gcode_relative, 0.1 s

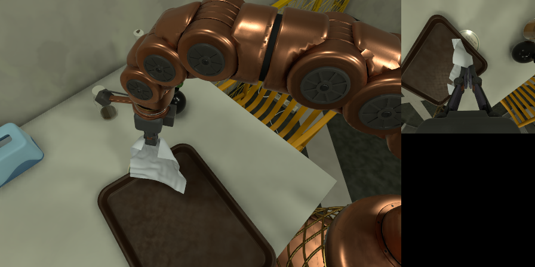R 632 305 189, 10 7 -99, 62 -79 0, 2. Camera 349 450 718, 35 -38 -86, -70 -71 4

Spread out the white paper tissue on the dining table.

G91 G1 X-2.1 Y-3.3 Z0.2 A-0.2 B0.1 C0.3 S4.8
